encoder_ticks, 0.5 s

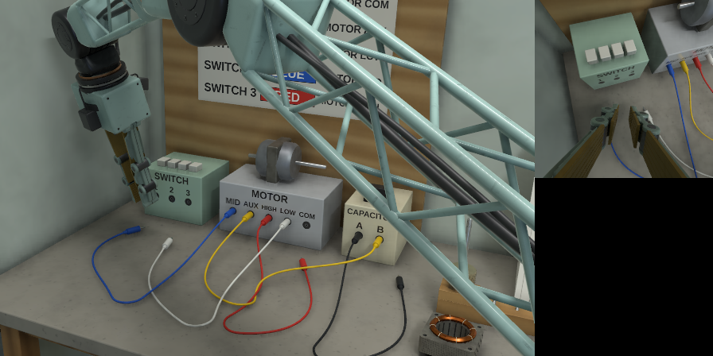R joints 31 63 43 -18 72 88, 902 -643 97, -11 -27 -96, -91 41 -1, 24. Torso joints 9. Camera 235 325 545, 36 -87 -34, -92 -39 3
2403,2767,2541,1845,2863,3051,24,9

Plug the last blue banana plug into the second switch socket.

2386,2829,2404,1850,2950,3096,24,10
